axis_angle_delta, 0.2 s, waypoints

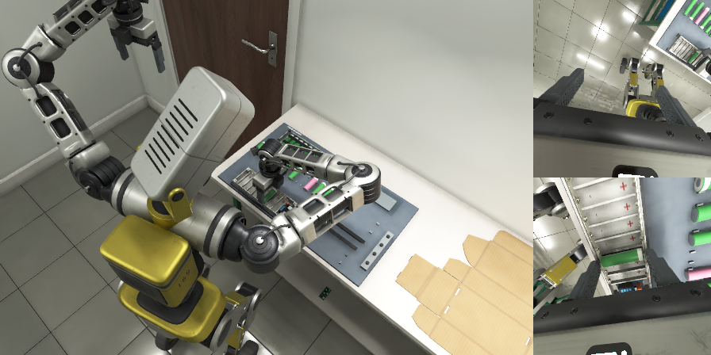R 361 -98 47, 0 0 -100, 96 -28 0, 71. L 343 283 448, 0 0 -100, 0 -100 0, 110. Base. Camera -281 -384 1076, 54 25 -80, 44 -90 2

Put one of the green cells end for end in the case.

right position: 0.0 0.0 0.4; rotation: -0.32 0.22 -0.92 0.1
left position: 0.0 0.0 0.0
base: 0.0 0.0 0.0
